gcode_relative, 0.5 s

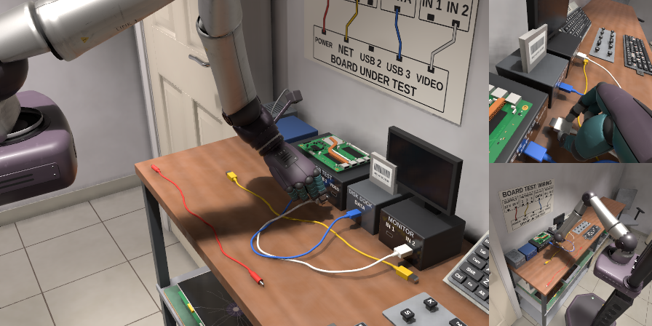R 596 -80 42, 43 -2 -91, 1 -100 2, 7, tips 17 32 123, 16 62 124, 7 45 63, -10 43 55, -22 42 50. Base. Camera 45 -872 637, 39 79 -47, 88 -47 -5

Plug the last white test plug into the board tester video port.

G91 G1 X6.6 Y2.7 Z-1.3 A-0.9 B-0.5 C-1.3 S0.0
